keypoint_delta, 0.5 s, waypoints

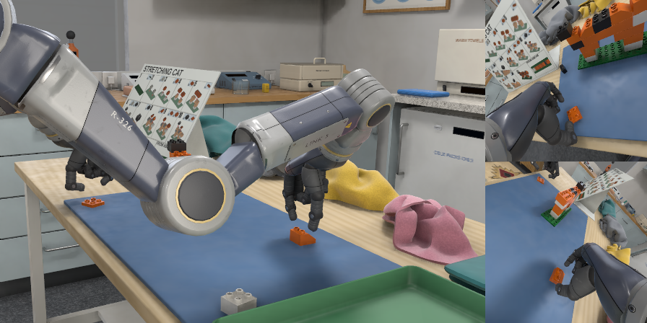R 106 286 872, 0 100 0, -48 0 88, 25, tips 15 19 125, 15 75 126, 7 43 75, -10 40 66, -21 39 59. L -294 298 1059, 0 100 1, -56 1 -83, 27, tips 16 -18 106, 16 -76 108, 6 -44 74, -10 -40 66, -21 -39 60. Base. Camera 338, 0 22 98, 100 -2 0

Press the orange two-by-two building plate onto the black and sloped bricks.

R500500500t500500500i499500500m500500500l500500500 L500514499497499496502499503t500500500i500499500m499500500r499500500l499500500 B500500500
